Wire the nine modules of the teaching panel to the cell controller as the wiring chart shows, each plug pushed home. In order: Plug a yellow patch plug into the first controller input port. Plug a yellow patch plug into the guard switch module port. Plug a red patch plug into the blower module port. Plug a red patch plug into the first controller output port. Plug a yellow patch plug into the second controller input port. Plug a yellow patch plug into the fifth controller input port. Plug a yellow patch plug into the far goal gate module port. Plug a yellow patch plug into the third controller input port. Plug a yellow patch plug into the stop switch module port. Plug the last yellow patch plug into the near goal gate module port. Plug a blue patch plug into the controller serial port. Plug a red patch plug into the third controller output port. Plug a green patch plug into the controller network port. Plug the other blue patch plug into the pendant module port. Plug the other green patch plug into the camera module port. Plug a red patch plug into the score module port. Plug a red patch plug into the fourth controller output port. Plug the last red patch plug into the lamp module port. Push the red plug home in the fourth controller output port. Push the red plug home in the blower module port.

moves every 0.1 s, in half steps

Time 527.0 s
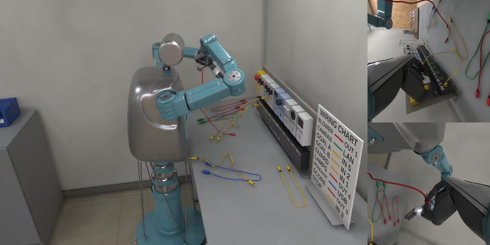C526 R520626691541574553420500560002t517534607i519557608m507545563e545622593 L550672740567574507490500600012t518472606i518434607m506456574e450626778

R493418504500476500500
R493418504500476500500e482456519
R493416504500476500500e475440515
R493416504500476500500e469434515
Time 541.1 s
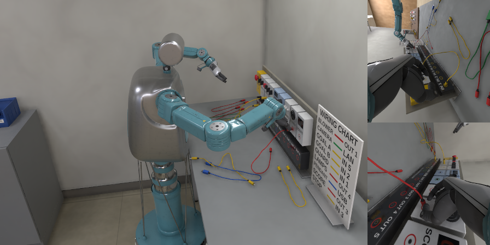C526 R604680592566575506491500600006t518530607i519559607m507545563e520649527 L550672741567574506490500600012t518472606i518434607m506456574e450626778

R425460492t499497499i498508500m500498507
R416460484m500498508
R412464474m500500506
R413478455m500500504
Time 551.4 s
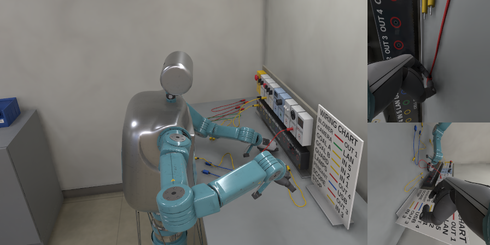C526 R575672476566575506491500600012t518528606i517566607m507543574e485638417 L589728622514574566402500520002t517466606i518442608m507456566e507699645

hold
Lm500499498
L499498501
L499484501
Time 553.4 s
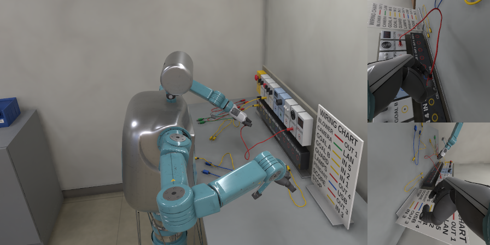C526 R575672476566575506491500600012t518528606i517566607m507543574e485638416 L569703648556574537446499584002t519466606i518443608m506454562e472644688

L531508450500536500500
L533508445500538500500t501490495i502509495
L535510445500538500500t501488494i502510494
L540512447500538500500t501487493i502512493
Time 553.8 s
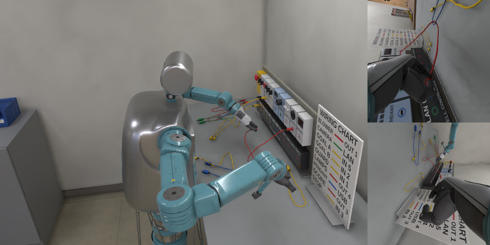C526 R575672476566575506491500600012t518528606i517566607m507543574e485638417 L576705636564574520471499596002t518466607i518443608m506454562e478661685

L553516453500534500500t501485492i503513492
L570524467500526500500t501484490i503514491
L572526480500516500500
L559522493500508500500
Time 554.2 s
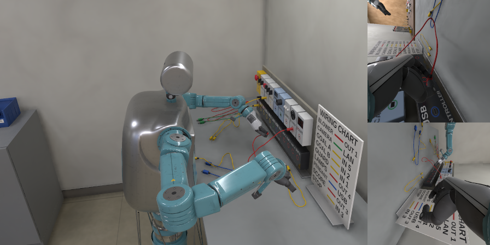C526 R575672476566575506491500600012t518528606i517566607m507543574e485638417 L590709628566575507490500599002t518466606i519442608m506454562e493675677

L538514500
L517508502
Lt501486492i502513492
Lt501490494i501509494
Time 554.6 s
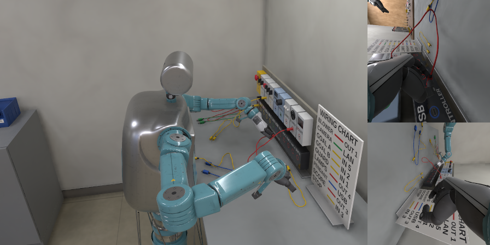C526 R575672476566575506491500600012t518528606i517566607m507543574e485638417 L595711628566575506491500600002t518466606i519442608m506454562e497677674

L500500500t500493496i500507496
Lt501493496
hold
hold
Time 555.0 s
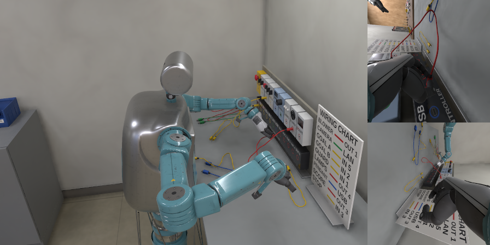C526 R575672476566575506491500600012t518528606i517566607m507543574e485638417 L595711628566575506491500600003t518466606i518442608m506454562e497677674

hold
hold
L511500503499506507500
L523500502499510513500
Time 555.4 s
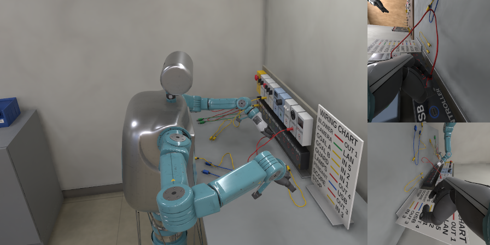C526 R575672476566575506491500600012t518528606i517566607m507543574e485638417 L595711628565576505492500600003t518466606i518442608m506454562e498677673

L524500501499508510500
L517500500
L513500501
L513500501
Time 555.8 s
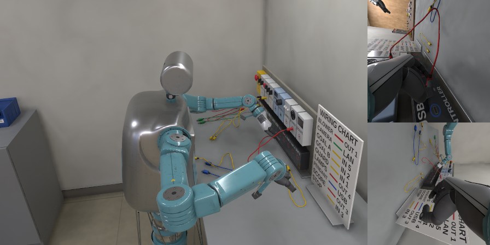C526 R575672476566575506491500600012t518528606i517566607m507543574e485638417 L599712628562579502496500600003t518466606i518442608m506454562e504677670

L513500501
L510498501
L507498501
L507500501t501491496i502508496
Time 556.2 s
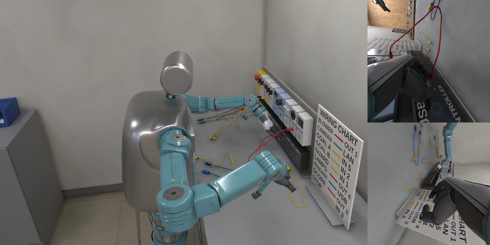C526 R574672476566575506491500600012t518528606i517566607m507543574e485638417 L601711628562579502496500600003t519466606i518442608m506454562e506678669

L507500501t500489495i502510494
L506500503t500488494i502511493
Lt500486493i502513492
Lt501485491i503514491
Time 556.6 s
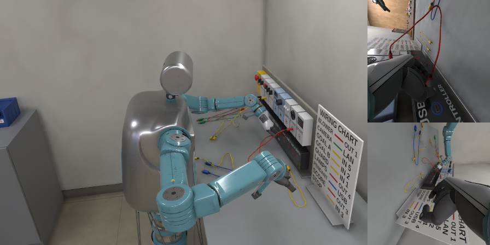C526 R574672476566575506491500600012t518528606i517566607m507543574e485638417 L602711628562579502496500600003t519466606i519442608m506454562e506678669

Lt501484491i503515491
hold
hold
hold
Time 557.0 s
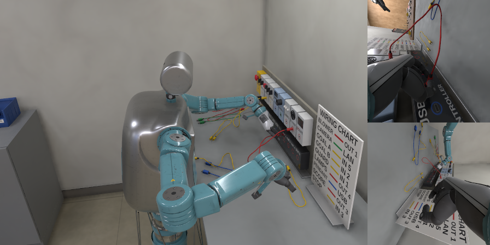C526 R575672476566575506491500600012t518528606i517566607m507543574e485638417 L602711628562579502496500600002t519466606i519442608m506454562e506678669

L504500501
hold
hold
L508500500
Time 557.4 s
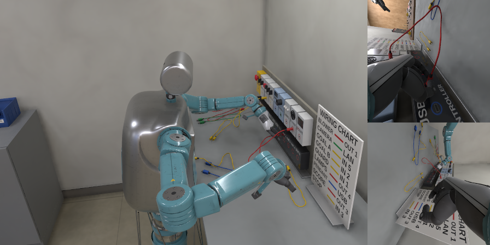C526 R575672476566575506491500600012t518528606i517566607m507543574e485638417 L602712628562579502496500600002t519466606i519442608m506454562e506678669

L513498501
L514498502
L517498502
L518500504
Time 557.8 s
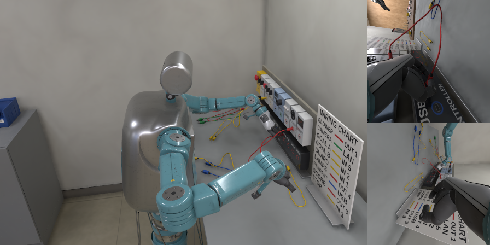C526 R574672476566574506491500600012t518528606i517566607m507543574e485638417 L603711628561579502496500600002t521466606i519443608m506454562e507678668

L518498504
L520498502
L520498502
hold
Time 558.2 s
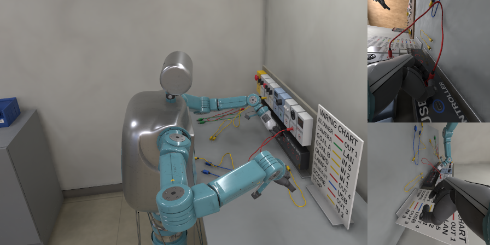C526 R574672476566574506491500600012t518528606i517566607m507543574e485638417 L605711628561579502496500600002t521466606i519443607m506454562e509678667

hold
L511500503t497484491
hold
hold
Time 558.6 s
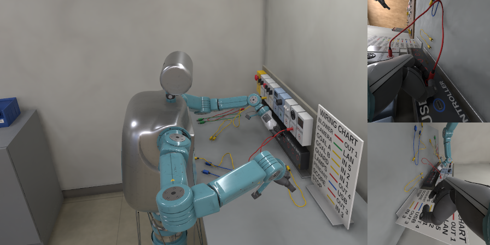C526 R574672476566574506491500600012t518528606i517566607m507543574e485638417 L606711628562579502496500600002t521466606i519443607m506454562e509678666

L507500501
L504500501t498488493i502511493
L503500500t499496498i501504498
L501500501t500501500i500499500
Lt500502500
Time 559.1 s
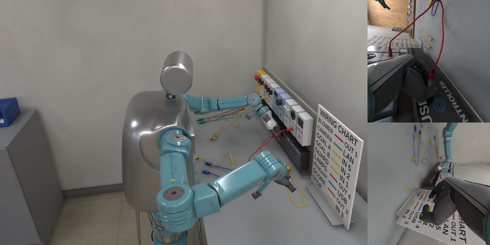C526 R575672476566575506491500600012t518528606i517566607m507543574e485638417 L606711628562579502496500600003t521466606i519443607m506454562e509678667

Lt501503501i500498500
Lt501503501i500497500
L500500500t500503500i499496500
hold
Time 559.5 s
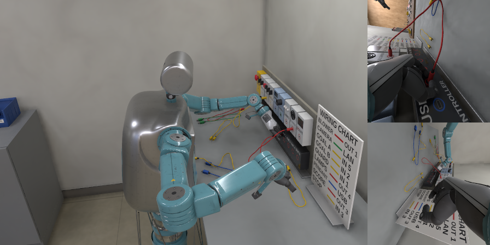C526 R575672476566575506491500600012t518528606i517566607m507543574e485638417 L606711628562579503496500600008t521469607i518439607m506454562e509678667

Lt498501499i499497500m500501505
Lt498500500m500501506
Lt497500500m500502508
L497500500m500501507
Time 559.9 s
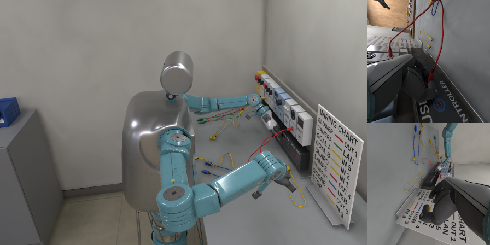C526 R575672476566575506491500600012t518528606i517566607m507543574e485638417 L606711628562579502496500600009t519470606i518437607m506456568e509678667

L479504499501496496500
L462508500501492490500t499497500i500503500m500500504
L460506498501494490500t500495500i501505500
L473504499500496492500
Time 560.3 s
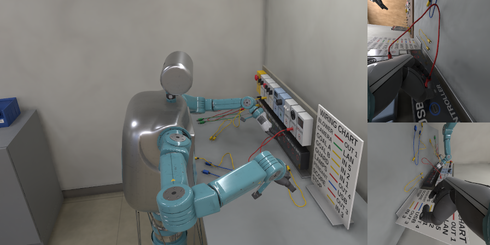C526 R575672476566575506491500600012t518528606i517566607m507543574e485638417 L600712628566575506492499600006t518468606i518439608m507457574e501678671

L487502499t500497500i501505500
Lt500498500i500505500
Li500505500
Lt500498500i501505500
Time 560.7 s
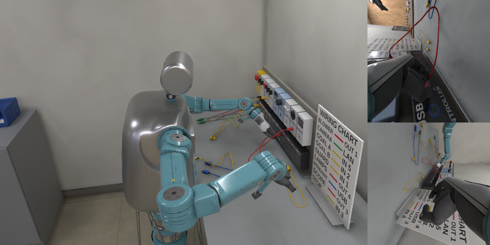C526 R575672476566575506491500600012t518528606i517566607m507543574e485638417 L598712628567574506491500600000t518464606i519444608m507457575e499678672

Lt500498500i500501500
L503500500t500499499i500502499
L506500500t501492495i502509495m500500497
L507498501t501486492i503515491
